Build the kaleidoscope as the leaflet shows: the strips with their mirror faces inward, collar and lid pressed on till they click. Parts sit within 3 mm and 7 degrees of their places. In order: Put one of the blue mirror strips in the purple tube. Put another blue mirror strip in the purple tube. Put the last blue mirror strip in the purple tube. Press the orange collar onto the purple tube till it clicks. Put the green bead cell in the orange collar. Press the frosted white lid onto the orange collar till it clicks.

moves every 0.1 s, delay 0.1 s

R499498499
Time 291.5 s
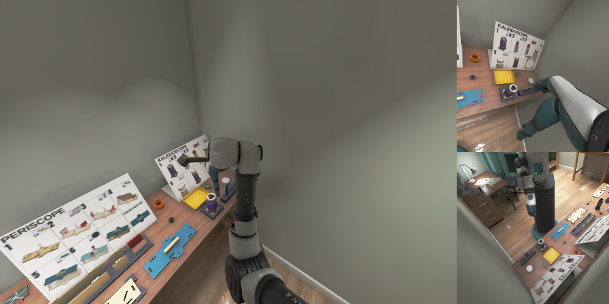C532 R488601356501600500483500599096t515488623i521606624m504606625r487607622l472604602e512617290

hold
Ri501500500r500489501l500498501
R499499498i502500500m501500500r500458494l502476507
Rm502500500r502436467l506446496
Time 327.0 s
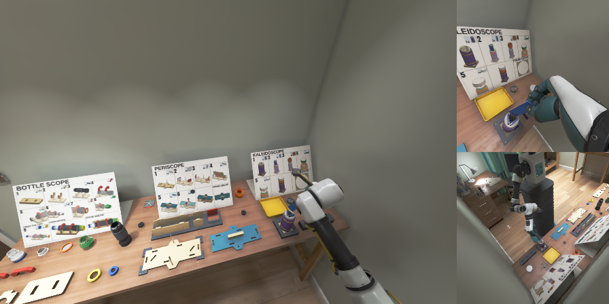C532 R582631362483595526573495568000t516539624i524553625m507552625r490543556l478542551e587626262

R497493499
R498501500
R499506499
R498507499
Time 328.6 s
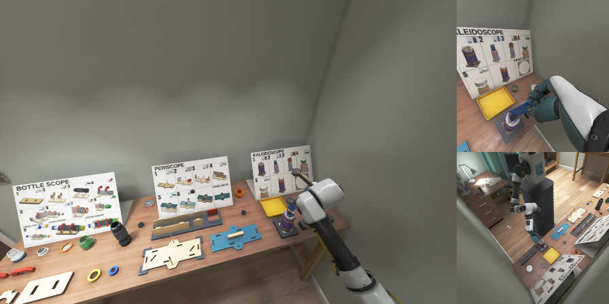C532 R581632362482595526573495568000t515539624i524553625m507552625r490543556l478542551e587625262

R499510500502495498500
R501508501501494499500
R504504504501494499500
R506502505500494500500
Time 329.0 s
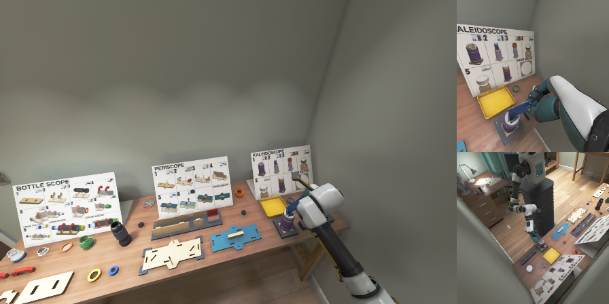C532 R581635362482595526568493573000t515539624i524553625m507552625r490543556l478542551e588626259

R507500502
R507500497500499500500
R503500495500505499500
R498499498499510498500
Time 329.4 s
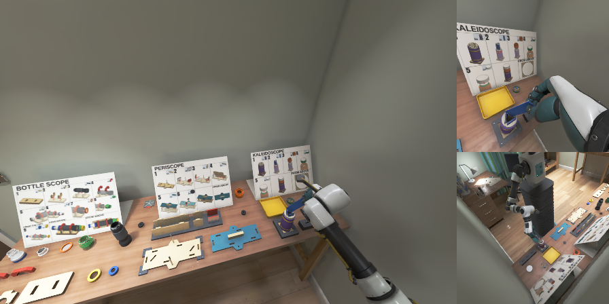C532 R584636362481595526565492575000t515539624i524553625m507552625r490543556l478542551e595621257

R492497503496514495500
R487496508492515492500
R484497513488512489500
R482498516486507489500
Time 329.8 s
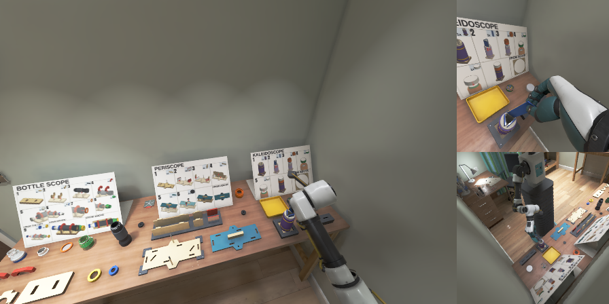C532 R582635363491597522577492564000t515539624i524553625m507552625r490543556l478542551e579629264

R485499514488503490500
R488500509491500492500
R492502504494497494500
R494502502496496496500
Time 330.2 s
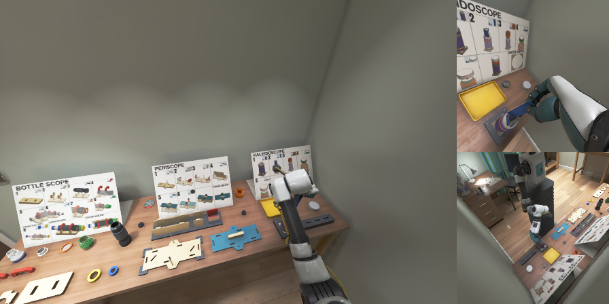C532 R578636367504600508578492562000t515539624i524553625m507552625r490543556l478542551e559631278

R496502501498497498500
hold
hold
hold
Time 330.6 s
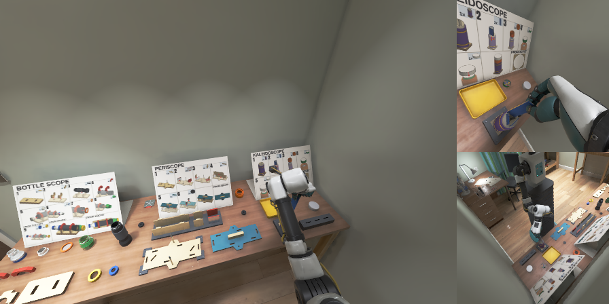C532 R577636368506600506576492565000t515539624i524553625m507552625r490543556l478542551e556631280

R498506499500498500500
R498512499500497500500
R497523498499496500500
R497533498499496501500
R498538499
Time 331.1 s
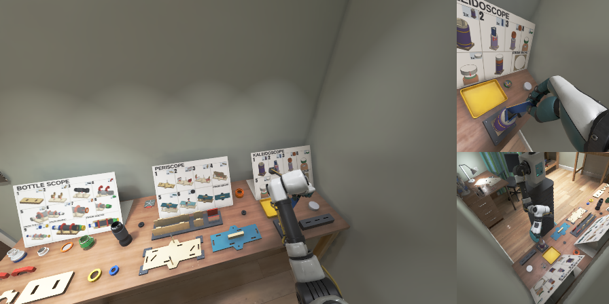C532 R577639368506600506574491567000t514539624i524553625m507552625r490543556l478542551e557632278

R498539499
R497540499
R496538499t504521492
R496541499498500501500
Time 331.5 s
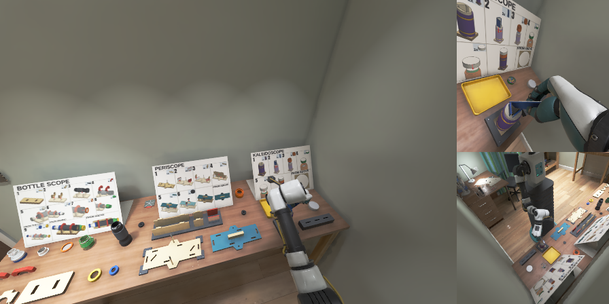C532 R577648369507599508572490569000t514537624i523552624m507550624r490543554l478542551e557634274

R498528502
R497516501i498489495m499497499
R497511499t500520492m499498499
hold
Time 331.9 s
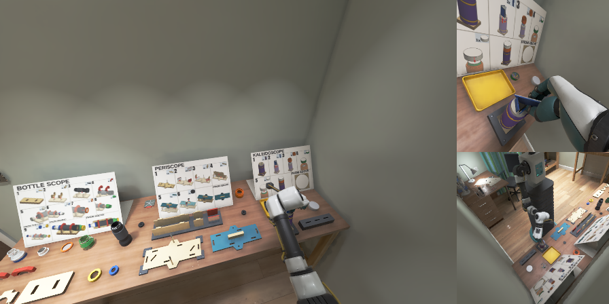C532 R576657368506600506572491569000t516539624i524554625m506544621r490543556l478542551e556635271

Rt500519493i497489496
hold
R498507499
R498506500t500518493i497487495
R499505499
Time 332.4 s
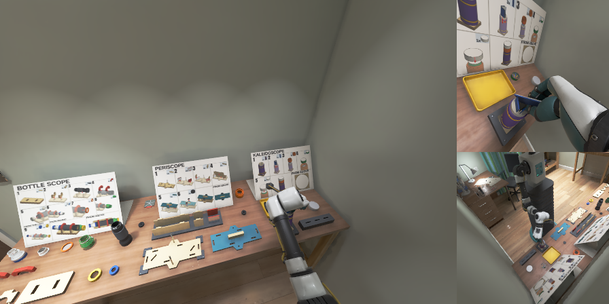C532 R577657368506600507572491569000t516540624i524555625m505543621r490544556l478542551e556635271

R500503498
R500502496
R501502495
R501502493
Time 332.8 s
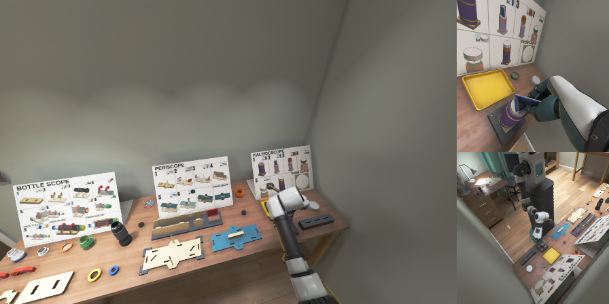C532 R577657367506600506572491569000t517539624i525555625m505543621r490543556l478542551e556635270

R501501492
R501501493
R502500494
R501499496
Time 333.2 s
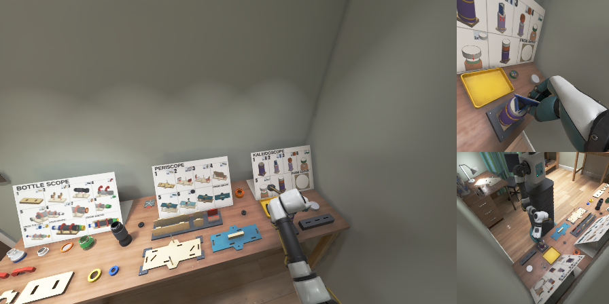C532 R577657365506600506572491569000t517539624i525555625m505543620r490543556l478542551e557636268

R500497497
R499496499
R499494499
R499494500
